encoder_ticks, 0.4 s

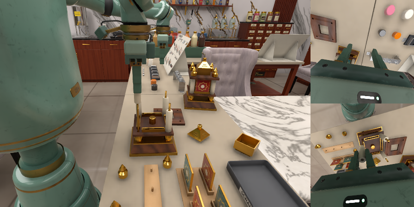R joints 102 11 -109 116 -114 83 -100, 309 -2 221, 0 0 -100, 0 100 0, 19. L joints 64 71 -69 101 112 -103 57, 419 418 201, 0 0 -100, 7 100 0, 59. Torso joints 456. Base. Camera 325 -437 386, 7 89 -44, 100 -7 2
3204,2171,804,3372,753,2997,912,19,2778,2861,1263,3198,3327,872,2694,59,456,0,0,2048

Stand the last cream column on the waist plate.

3191,2167,792,3368,739,2986,919,13,2779,2861,1263,3199,3327,872,2695,59,456,0,0,2048
